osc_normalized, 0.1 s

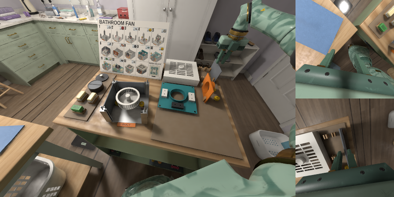R 562 -569 973, 0 0 -100, -49 -87 0, 17. L 399 401 1072, 0 0 -100, 0 -100 0, 60. Base. Head -17 50. Camera 184 -22 1266, 61 -19 -77, -29 -96 0

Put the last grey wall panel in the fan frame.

[-0.001, 0.001, -0.046, 0.000, 0.000, 0.000, 0.69, 0.000, 0.000, 0.000, 0.000, 0.000, 0.000, -0.09, 0.000, 0.000, 0.000, 0.000, 0.000]
